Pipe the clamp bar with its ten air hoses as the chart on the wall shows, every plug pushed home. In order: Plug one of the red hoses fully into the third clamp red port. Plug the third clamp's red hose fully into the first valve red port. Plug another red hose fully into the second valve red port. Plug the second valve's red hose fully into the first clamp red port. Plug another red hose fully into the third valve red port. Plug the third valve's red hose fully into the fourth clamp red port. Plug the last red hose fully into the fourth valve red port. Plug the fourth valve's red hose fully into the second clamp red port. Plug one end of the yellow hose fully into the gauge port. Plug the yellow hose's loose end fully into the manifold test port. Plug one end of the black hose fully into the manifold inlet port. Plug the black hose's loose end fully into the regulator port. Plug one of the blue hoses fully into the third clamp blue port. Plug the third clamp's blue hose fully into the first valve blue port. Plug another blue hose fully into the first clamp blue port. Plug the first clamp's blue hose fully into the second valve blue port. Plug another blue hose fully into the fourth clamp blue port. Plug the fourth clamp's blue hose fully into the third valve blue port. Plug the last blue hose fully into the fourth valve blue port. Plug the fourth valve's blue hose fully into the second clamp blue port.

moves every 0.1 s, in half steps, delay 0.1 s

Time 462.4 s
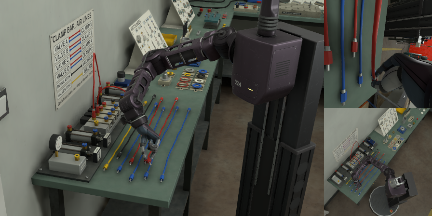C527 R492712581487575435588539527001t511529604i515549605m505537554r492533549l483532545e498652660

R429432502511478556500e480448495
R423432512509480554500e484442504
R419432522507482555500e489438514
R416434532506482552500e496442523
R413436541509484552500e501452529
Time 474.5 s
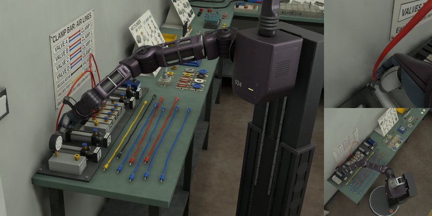C527 R411707606449577461465523591002t512529604i515549605m505537554r492533549l483532545e491644639

Rt500498500i500502500
R502500497503498499500t500497500i500504500
R502494497513492498500i500503500
R500486496524486498500
R501484498527486497500t500499500i499501500m500500502r500500501l500500501
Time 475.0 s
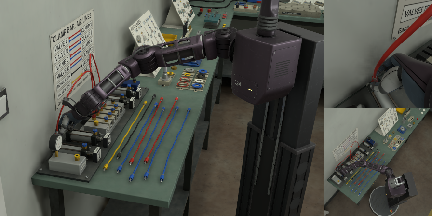C527 R411707605452581465461516591007t512525605i515552605m505537554r492533549l483532545e491644638

R501488498524488498500i498501500m500500505r500500503l500500502
R501490498522488499500t501499500i498501500m500499506r500499503
R502490497519490500500i498501500m500500505r499501504
R503492499513494501500i499501500m500500504l500501503
Rm500500502r500501503
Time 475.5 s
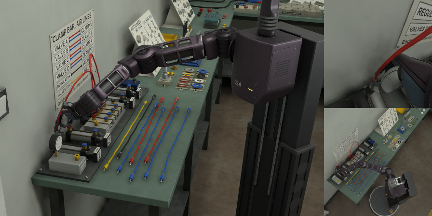C527 R411705605456586476453500588009t512524605i513554605m505536560r492534553l483532548e491642635

Rm500500502r500500502
hold
Rm500501501
R503496499t500506500i500495500
R503490499
R503488499i500495500
Rt501505499i501496499
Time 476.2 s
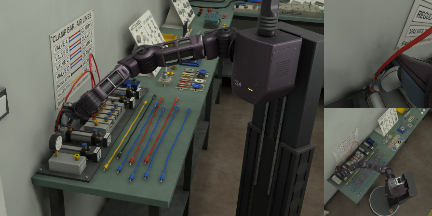C527 R411704605456586476453500588003t512528605i513550605m506537562r492534555l482533550e490642635

R503498502t502517494i503484494m500500498r500500499l500500499
Rt503527487i505474487m500500497r500500497l500500498
R502502501t503524489i504478489l501500498
R502504501m500500497l501500498
R503508499r500500498l501500498
